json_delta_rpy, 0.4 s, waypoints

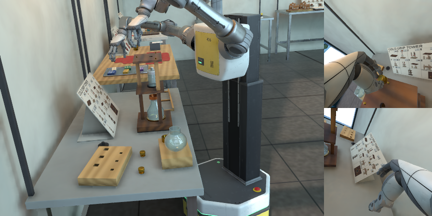R 441 -520 315, 0 0 -100, 92 39 0, 89, tips 10 -1 133, 26 104 135, 7 104 135, -11 44 71. L 479 -121 453, -1 0 -100, -94 -34 1, 15, tips 16 -33 133, 26 -66 136, 7 -64 135, -12 -47 60. Base. Camera 1101 1450 727, -40 -85 -35, -89 45 -7

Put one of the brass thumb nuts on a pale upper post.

{"right": {"position": {"x": -0.2, "y": 0.1, "z": 0.1}, "thumb": {"thumb_x": 0.2, "thumb_y": 0.0, "thumb_z": 0.0}, "index": {"index_x": 0.4, "index_y": 0.0, "index_z": 0.0}, "middle": {"middle_x": -0.1, "middle_y": 0.4, "middle_z": -0.1}, "ring": {"ring_x": 0.0, "ring_y": 0.0, "ring_z": 0.1}}, "left": {"position": {"x": 0.4, "y": 0.6, "z": -1.6}, "rotation": {"roll": 0.2, "pitch": -0.5, "yaw": 0.0}, "grip": 0.00, "thumb": {"thumb_x": -3.0, "thumb_y": -15.0, "thumb_z": -4.0}, "index": {"index_x": -2.3, "index_y": 10.3, "index_z": -3.5}, "middle": {"middle_x": -0.7, "middle_y": 5.3, "middle_z": -2.8}, "ring": {"ring_x": 0.0, "ring_y": -0.1, "ring_z": 0.0}}, "base": {"forward": 0.1, "left": -0.2, "turn_left": 0.0}}
